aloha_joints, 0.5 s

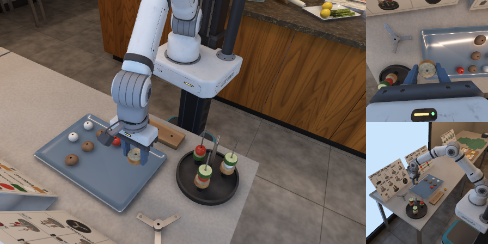R joints -22 41 86 0 53 16, 625 232 154, 0 0 -100, 11 -99 0, 46. Torso joints 522. Base. Camera 931 534 708, -63 -35 -70, -57 82 10
[-0.390, 0.715, 1.500, 0.002, 0.923, 0.280, 0.42, 0.522, 0.000, 0.000, 0.000]

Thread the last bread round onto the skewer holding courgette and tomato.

[-0.506, 0.518, 1.633, 0.004, 0.991, 0.396, 0.38, 0.522, 0.000, 0.000, 0.000]
